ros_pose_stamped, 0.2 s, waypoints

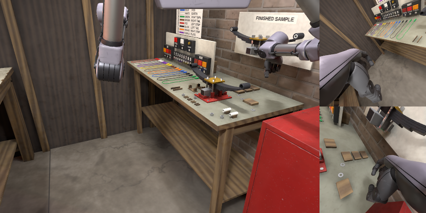R 363 -489 1018, 1 3 -100, 81 -59 -1, 14, tips 15 26 109, 23 67 110, 5 43 74, -11 40 66, -27 38 59. L 441 299 1143, 0 0 -100, -100 1 0, 38, tips 15 -10 115, 24 -82 117, 5 -43 74, -11 -40 66, -27 -38 59. Base. Camera -686 176 1353, 91 -8 -41, -9 -100 -1
right_pose: {position: {x: 0.3634, y: -0.4887, z: 1.0184}, orientation: {x: -0.891, y: -0.454, z: -0.009, w: 0.011}}
right_gripper: {position: 0.0143}
right_thumb: {thumb_x: 0.0150, thumb_y: 0.0258, thumb_z: 0.1086}
right_index: {index_x: 0.0227, index_y: 0.0668, index_z: 0.1096}
right_middle: {middle_x: 0.0050, middle_y: 0.0435, middle_z: 0.0741}
right_ring: {ring_x: -0.0113, ring_y: 0.0399, ring_z: 0.0661}
right_little: {little_x: -0.0271, little_y: 0.0377, little_z: 0.0595}
left_pose: {position: {x: 0.4412, y: 0.2994, z: 1.1434}, orientation: {x: -0.705, y: 0.709, z: 0.000, w: 0.001}}
left_gripper: {position: 0.0379}
left_thumb: {thumb_x: 0.0155, thumb_y: -0.0100, thumb_z: 0.1149}
left_index: {index_x: 0.0240, index_y: -0.0824, index_z: 0.1167}
left_middle: {middle_x: 0.0050, middle_y: -0.0433, middle_z: 0.0739}
left_ring: {ring_x: -0.0113, ring_y: -0.0401, ring_z: 0.0659}
left_little: {little_x: -0.0271, little_y: -0.0379, little_z: 0.0590}
base: {forward: 0.0000, left: 0.0000, turn_left: 0.000}

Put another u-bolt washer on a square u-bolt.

right_pose: {position: {x: 0.3478, y: -0.4720, z: 0.9899}, orientation: {x: -0.865, y: -0.502, z: -0.008, w: 0.009}}
right_gripper: {position: 0.0145}
right_thumb: {thumb_x: 0.0153, thumb_y: 0.0262, thumb_z: 0.1087}
right_index: {index_x: 0.0221, index_y: 0.0669, index_z: 0.1095}
right_middle: {middle_x: 0.0050, middle_y: 0.0439, middle_z: 0.0741}
right_ring: {ring_x: -0.0114, ring_y: 0.0400, ring_z: 0.0657}
right_little: {little_x: -0.0274, little_y: 0.0377, little_z: 0.0588}
left_pose: {position: {x: 0.4410, y: 0.2995, z: 1.1434}, orientation: {x: -0.705, y: 0.709, z: 0.000, w: 0.001}}
left_gripper: {position: 0.0376}
left_thumb: {thumb_x: 0.0155, thumb_y: -0.0099, thumb_z: 0.1149}
left_index: {index_x: 0.0237, index_y: -0.0824, index_z: 0.1167}
left_middle: {middle_x: 0.0050, middle_y: -0.0431, middle_z: 0.0740}
left_ring: {ring_x: -0.0114, ring_y: -0.0400, ring_z: 0.0659}
left_little: {little_x: -0.0274, little_y: -0.0378, little_z: 0.0588}
base: {forward: 0.0001, left: 0.0001, turn_left: 0.000}
